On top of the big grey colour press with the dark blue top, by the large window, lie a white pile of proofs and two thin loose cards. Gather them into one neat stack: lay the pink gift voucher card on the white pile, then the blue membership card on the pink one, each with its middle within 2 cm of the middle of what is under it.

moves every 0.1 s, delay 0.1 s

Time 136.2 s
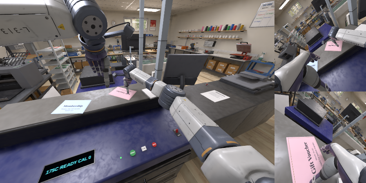C532 R477601421499600501473498596096t515488623i521606624m504606625r487607622l472604602e539563335 L467541340500600500535500406096t515512623i521394624m504394625r487393622l472396602e410504265 E480532

hold
R499501500
R499504500
R499506500
R500506500
R500505499
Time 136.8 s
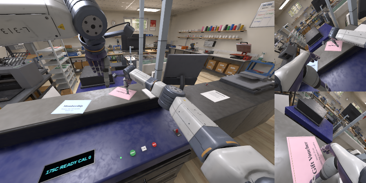C532 R477602421499600501473498596096t515488623i521606624m504606625r487607622l472604602e539563335 L467541340500600500535500406096t515512623i521394624m504394625r487393622l472396602e410504265 E480532

R500506499
R500507499
R500507499
R500506499
R500506500
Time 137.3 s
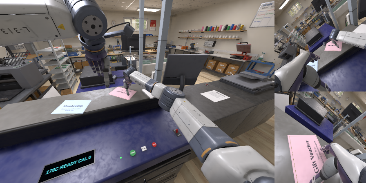C532 R477605421499600501473498596096t515488623i521606624m504606625r487607622l472604602e540565335 L467541340500600500535500406096t515512623i521394624m504394625r487393622l472396602e410504265 E480532

R500505500
R499505500
R500504500
R500503500
R500502500
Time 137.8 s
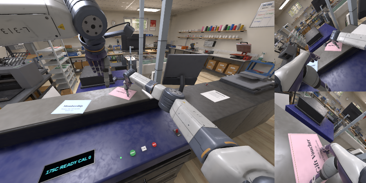C532 R477608421499600501473498596096t515488623i521606624m504606625r487607622l472604602e540567335 L467541340500600500535500406096t515512623i521394624m504394625r487393622l472396602e410504265 E480532

hold
R500501500
R500501500
R501502500
hold
